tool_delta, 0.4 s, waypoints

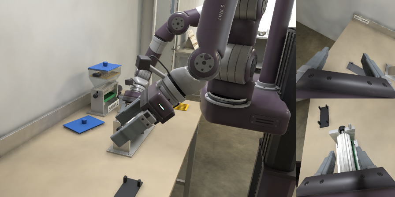R -55 452 984, -22 72 -66, -95 1 32, 60. L -44 255 510, -74 67 -2, -2 1 100, 94. Base. Camera 570, 2 34 94, 100 -6 0

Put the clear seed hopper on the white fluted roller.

R524500474500500500500 L500531516491500508497 B500500500
